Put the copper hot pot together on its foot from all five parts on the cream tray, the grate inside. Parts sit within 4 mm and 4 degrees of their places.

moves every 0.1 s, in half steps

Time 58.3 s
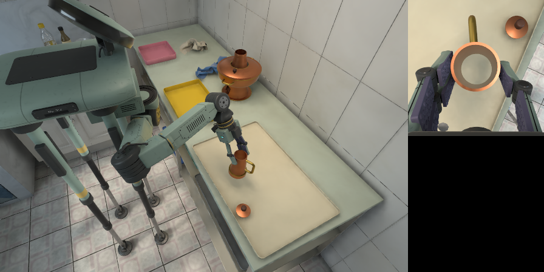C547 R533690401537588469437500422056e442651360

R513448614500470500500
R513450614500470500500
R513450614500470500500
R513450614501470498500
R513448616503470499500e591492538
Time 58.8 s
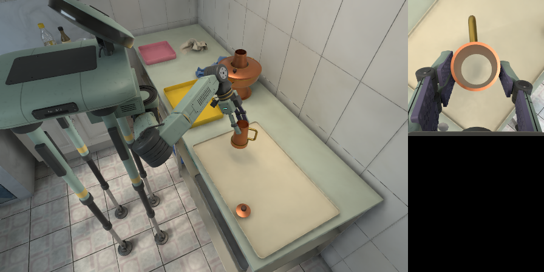C547 R537677431544588480460499408056e460641367

R515448616502470501500e598498542
R515452614500470500500e586482553
R514452612499472497500
R513448616501470498500
R513450614503470499500
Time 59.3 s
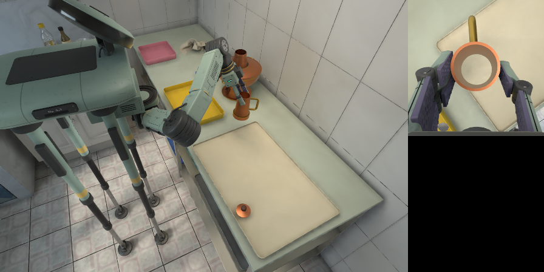C547 R540664461547588493486499401056e481635382

R514450612503470499500e576492571
R513448614501470498500e577498580
R513450616500470500500
R513450616501472498500e552482591
R511448615501472498500e559498595
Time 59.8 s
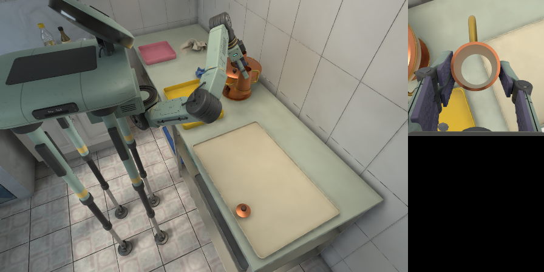C547 R544650492547588506512500401056e499631403

R511450615501470498500e550496598
R513450616501470498500
R512452605501472498500
R511456594503476499500e520494587
R511468571503482499500e523510571
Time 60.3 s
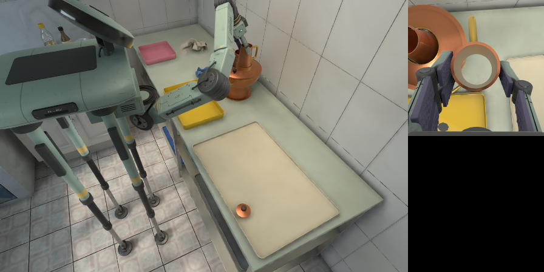C547 R547638520544588517537500407056e508628429

R508478547501488498500e514510547
R503488522501492496500
R499494508
hold
hold
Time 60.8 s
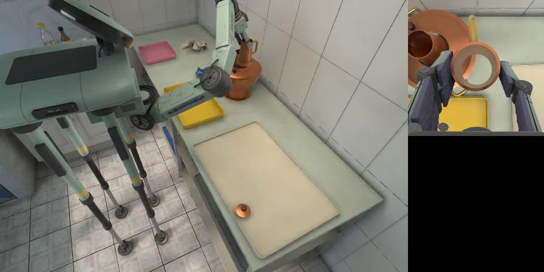C547 R548636524544588520541500409056e510630436

R500498521
R500498546
R499498575
R499498594
R498498602e490498602
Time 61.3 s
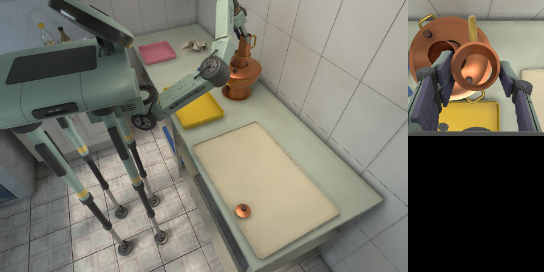C547 R548636541543588519541500409056e509628449

R498498604e491514611
R497500587e490516594
R496504564
R498512537
R500518519
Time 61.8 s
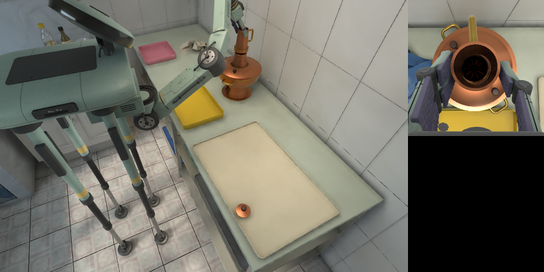C547 R547638559544588519541500409056e507630470

R502514507
hold
hold
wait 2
R498502499
R496506499500502500500
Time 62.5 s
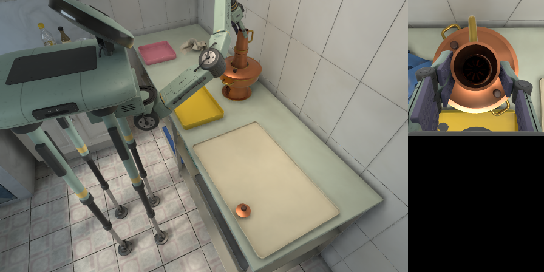C547 R547639559544588520541500409056e507631470

R498510499
R501510498
R501510498
R498510499
R498512499
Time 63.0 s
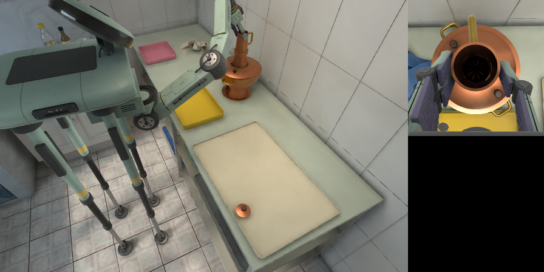C547 R547642559544588520540500408056e508632469

R500512500
R501512498
R501510498
R501510498
R500508500
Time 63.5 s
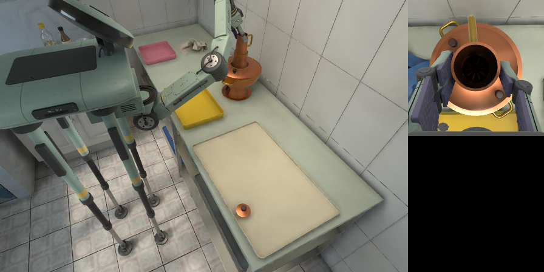C547 R547645559544587520540501408055e510634468

R500498500
hold
hold
hold
hold
hold
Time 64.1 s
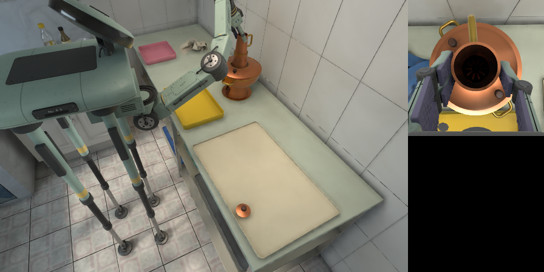C547 R547645559544588519540500408055e509633468

R500500500500500500516
hold
hold
hold
hold
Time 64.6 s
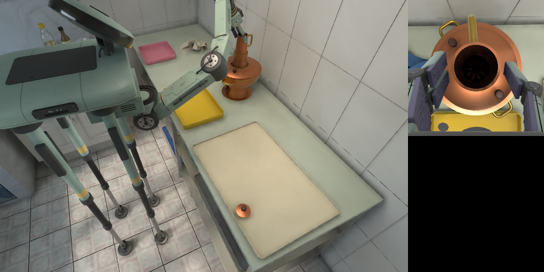C547 R547645559544588519540500408072e509633468

hold
R496494499
R485474493
R475454486
R473448474500502500500
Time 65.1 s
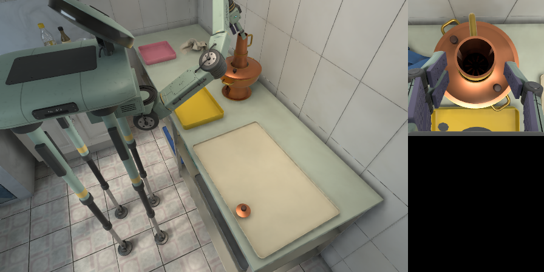C547 R543638557544588519540500408072e508631468

R477460461500504500500
R483484436500512500500
R491508411500518500500
R496524389500522500500
R498530377500524500500e519518397
